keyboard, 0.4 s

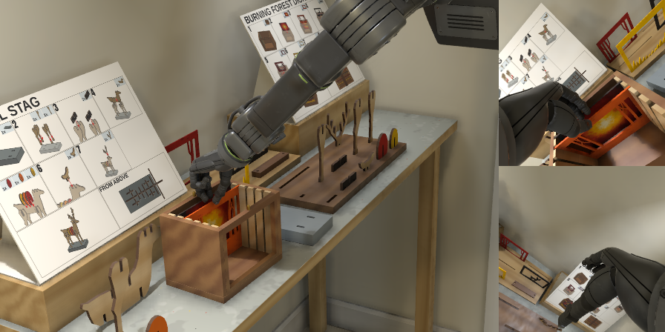R 109 244 1818, 0 100 0, -82 0 57, 81, tips 13 -10 103, 18 89 104, 3 89 105, -11 90 102, -24 88 86. L -101 609 1356, -12 99 8, 81 15 -57, 6, tips 12 -30 104, 20 -49 105, 5 -48 105, -9 -35 53, -18 -33 50. Base. Camera 763, -2 38 93, 100 5 0

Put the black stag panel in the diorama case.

L> d2 r30 w11 thumb 0 1 0 index 0 -1 0 middle 0 -2 0 ring 0 0 1
